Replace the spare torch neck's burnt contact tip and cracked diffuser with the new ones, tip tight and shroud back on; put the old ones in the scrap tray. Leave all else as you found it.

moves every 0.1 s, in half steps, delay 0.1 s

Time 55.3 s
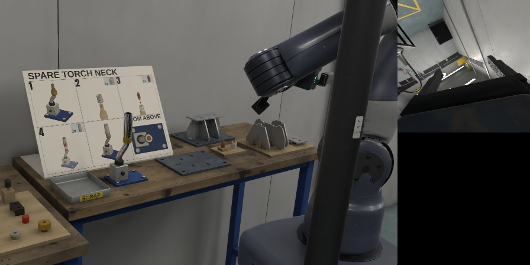C517 R558532504546507588413485547110e598476455

hold
B505498500
B517493500
B531488501
B541484501
B545482501
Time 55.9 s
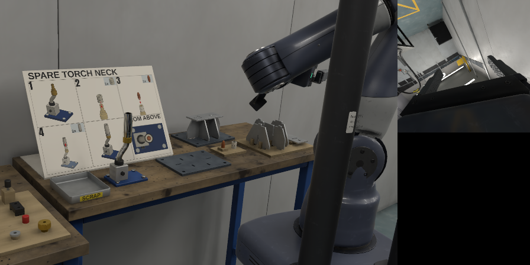C517 R557532514546507588413485547110e597476462

R501500502 B542483500
B531487500
B515494500
hold
hold
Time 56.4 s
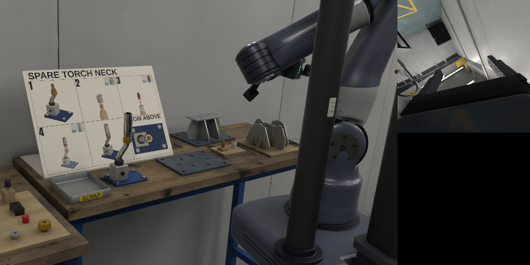C517 R556532532546507588413485547110e596476482

hold
R501500502
hold
hold
R487516501493502511496
R473536501484506521488
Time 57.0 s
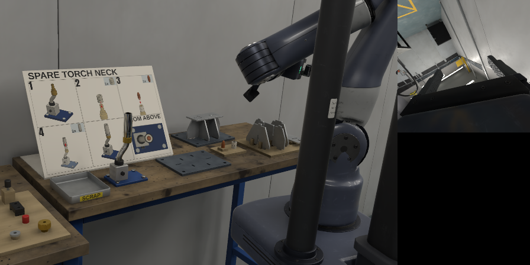C517 R556532531546507588413485547110e596476482

R454558501473510532500
R438572501466514545491
R426578498464518551500
R417576493465522555491
R409570493467524557500
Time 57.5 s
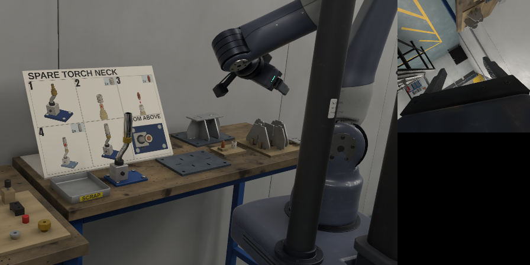C517 R542549531547544577426471561090e584474480

R403566493470528558492
R396556496472530559500
R388548500474532561492
R384538507476534562500
R381530515478536562492
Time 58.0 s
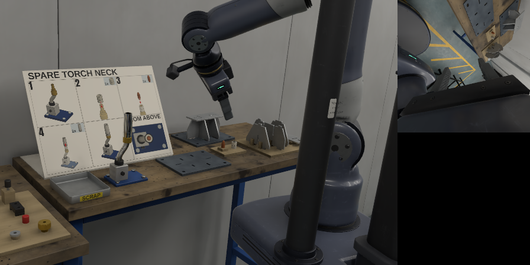C517 R514565530529583548467461586065e569474483

R380518525480538561500
R380506531481540559493
R384496540481540557500
R391490548483540558494
R400484553487540552500
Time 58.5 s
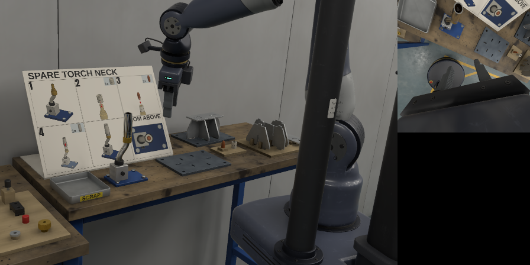C517 R482570537492596527520475595050e556476490

R415482550486534546500
R439484538489524534500
R462488525494516523500
R483494510
hold
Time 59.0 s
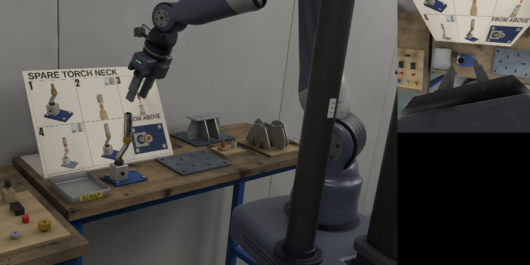C517 R461567549464591522551499586044e549479496

R502498499500500502500
hold
hold
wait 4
R504498499
hold
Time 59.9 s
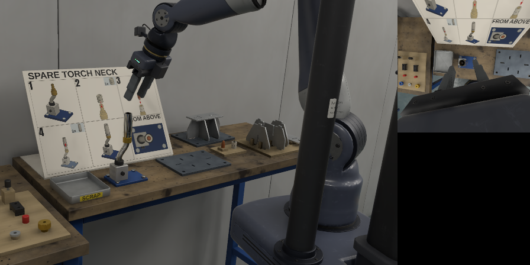C517 R460566549463590522551500586044e549479496

hold
R502498500
hold
R502502500
R497520497499498496500
R489544495496498493500
R484570498495498495500
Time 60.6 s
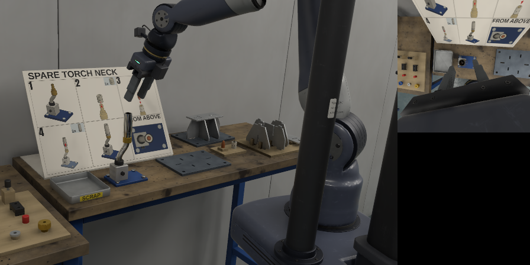C517 R460568549464591522551500586044e548479497

R485582502499498498500
R488568505
R492544506500500500500
R497522503
hold
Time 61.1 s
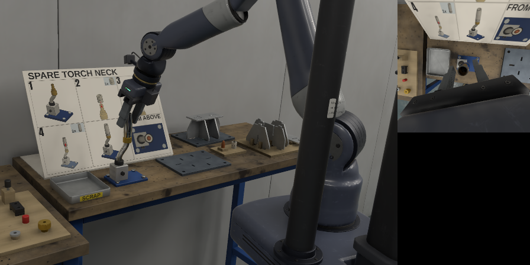C517 R456586549466592520550500587044e538484502

hold
R504498499500500500460
R504498499500500500460
R502498500500500500460
hold
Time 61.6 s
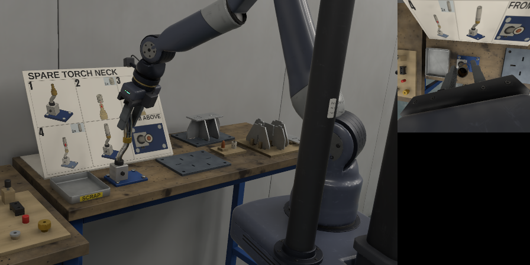C517 R456587549466592520550500587031e537485503

R502498500
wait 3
R502488500
R502476500
R502456500
R504448499
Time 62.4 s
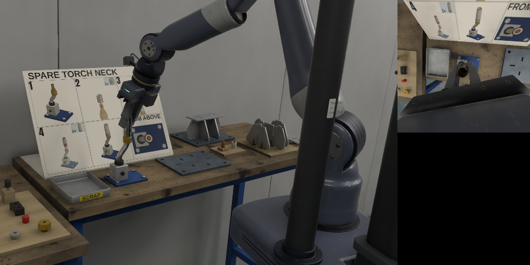C517 R456585549467592519550500587022e538484502

R502428499
R506408500
R528408497
R555422496500502500500
R582470494500504500500
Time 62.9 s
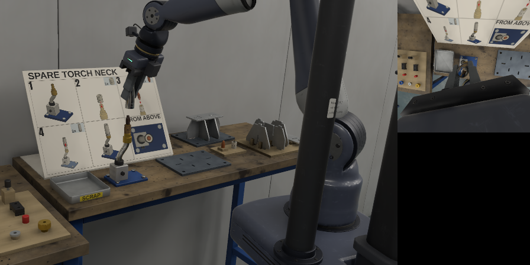C517 R458565549467592520550500587022e547480497

R595524493500506500500
R573570496500506500500
R544596499500506500500
R525610500500506498500
R516612500
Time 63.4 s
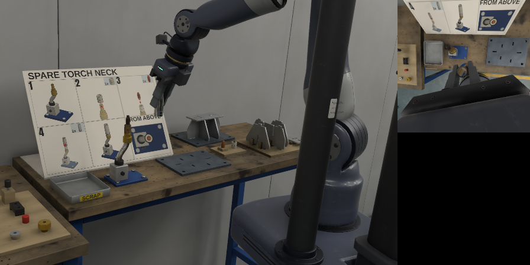C517 R476573548467592521554500584022e557477494

R513610499500504500500
R515612500500506500500
R513604499
R508596500500502502500
R504572501
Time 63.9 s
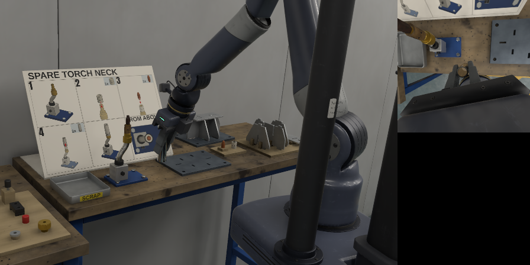C517 R480604548469592523557499582022e542483504

R504550499
R504530499
R502520500
R502510500
hold
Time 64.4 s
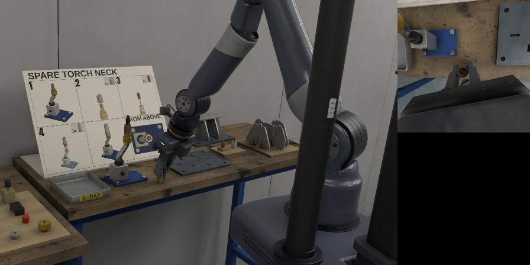C517 R480618548468592523558500582022e533490511

hold
R502498500
hold
hold
hold
R502498499500500500514
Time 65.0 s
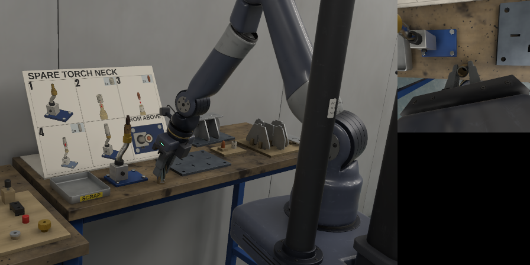C517 R480618548468592523558500582022e533490511

hold
hold
R502500500
R502492500
R502476500
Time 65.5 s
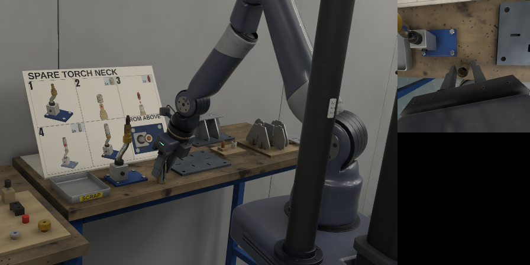C517 R480618548468592523558500582036e533490511

R502452499500502500500
R500422498
R499404498494512500500
R498404500483534502500
R494414499477552500500
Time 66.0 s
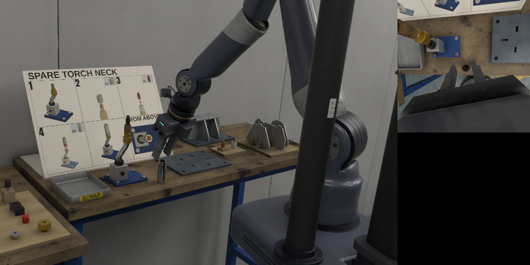C517 R480602548469592522561501579036e543482504

R492424500475562500500
R492434500475566500500
R492438500475568500500
R488442499476568498497
R482448499478568498497
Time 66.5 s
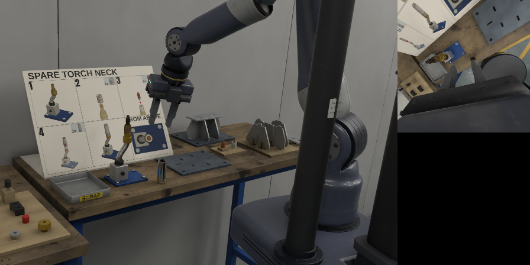C517 R478582548479597516594515531036e549479498

R475456500480568497495
R467466502483568494500
R458474504483570494496
R450484504486570492500
R445494504487570493495
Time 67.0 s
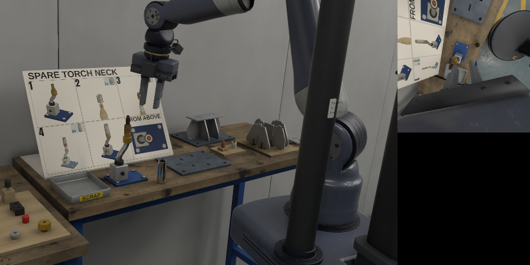C517 R469571548491599507593511466027e542482501

R445512504490566491500
R456530503492554492500
R475552502495530497500
R496560501498510500500
R504546499
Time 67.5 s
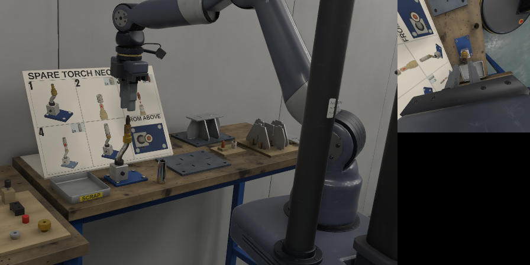C517 R457577549501600500564500423022e527492508

R502528499501500502478
R502512499
R502502499500500500500
hold
R499498504
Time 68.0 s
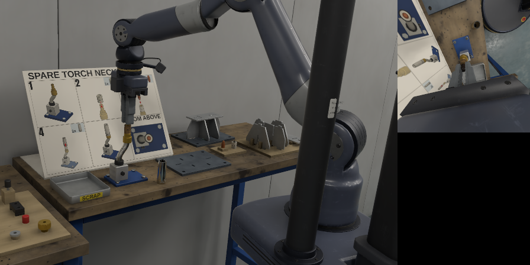C517 R457584548500600500563500422010e526493509

hold
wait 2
R501498504500458502500
R501498504500416502500
R501498504501398502500
R501498504501398502500
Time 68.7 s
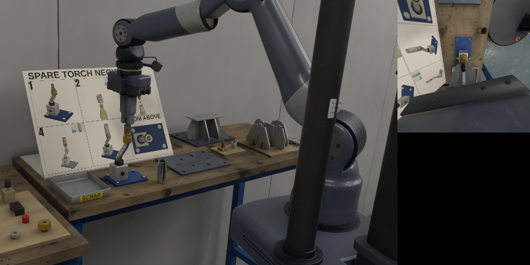C517 R457584548500600500588500453010e526493509

R501498504500398500500
R499498504500398500500
R499498504500398502500
R499498504500398502500
R499498504500398502500
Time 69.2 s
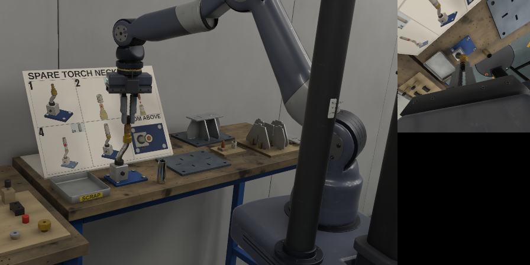C517 R457584548501600500589500545010e526493509

R499498504500398502500
R499498504500398502500
R499498504501398502500
R497498503501398502500
R497498503500398502500
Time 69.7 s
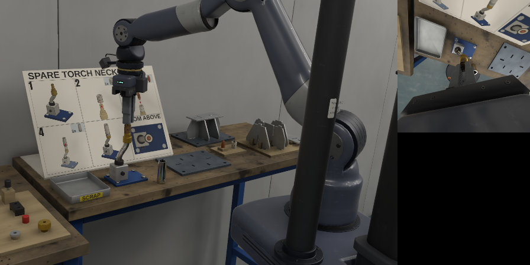C517 R457584548500600500516500599010e526493509

R497498503500398502500
R498498501500398502500
R498498501500396502500
R498498501500398502500
R498498501500398502500
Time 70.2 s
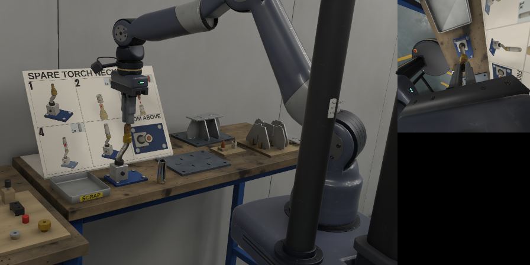C517 R457584549501600500429501570010e526493509

R498498501500398502500
R500498502500398502500
R500498500500398502500
R500498500500398502500
R500498500498404501500
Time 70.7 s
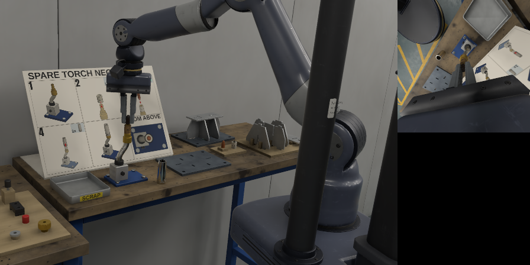C517 R457584549500600501401501483010e526493509

R500498500498442500500
R500498500500480500500
hold
hold
R500498500500500502510
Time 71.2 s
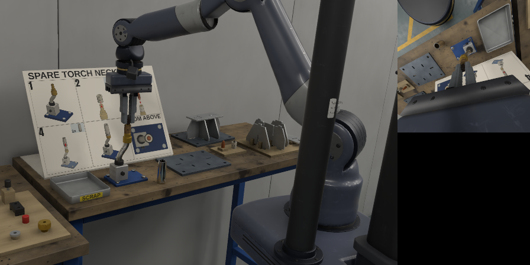C517 R457584549501600500414501450010e526493509

R500498500500500502507
R502498500
hold
R504498501500524500500
R504498499500566500500
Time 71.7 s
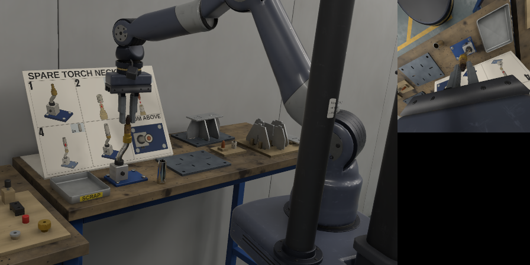C517 R457584549500600500413500451017e526493509

R504498499500596500500
R502498499500606500500
R502498499500606500500
R504498499500606500500
R504498499500606500500
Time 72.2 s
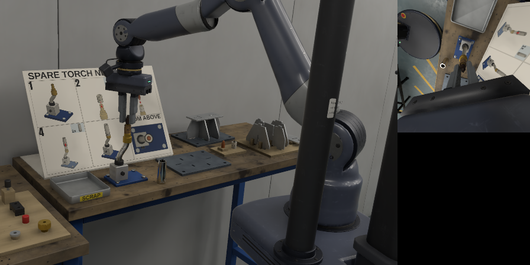C517 R457584548500600500408500539017e526493509

R504498499500604498500
R502498499500606498500
R502498500500606500500
R502498500500606500500
R504498499500606500500
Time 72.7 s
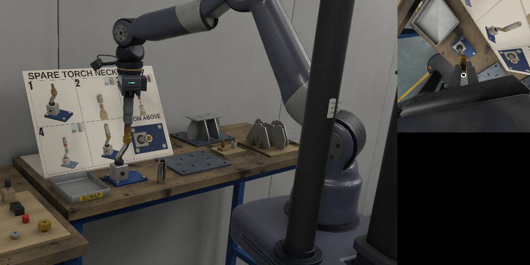C517 R457584549500600500484500599017e526493509

R502500499500606500500
R502498499500606500500
R502498500500606500500
R502498500502606500500
R504498501502606500500
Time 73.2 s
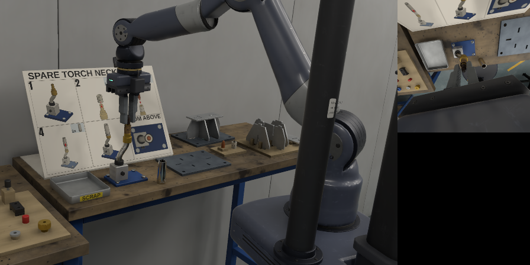C517 R457584549500600500575500567017e526493509

R502498499500606500500
R502498499500606500500
R502500499500606500500
R504498499500606500500
R504498501500608500500
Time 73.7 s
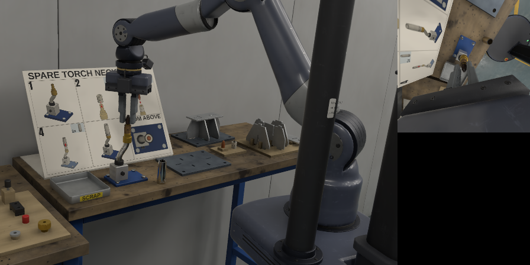C517 R457584548500600500596500472017e526493509

R502498500502606500500
R502498499502606500500
R502498499500606500500
R502498500500604500500
R502500500500582500500
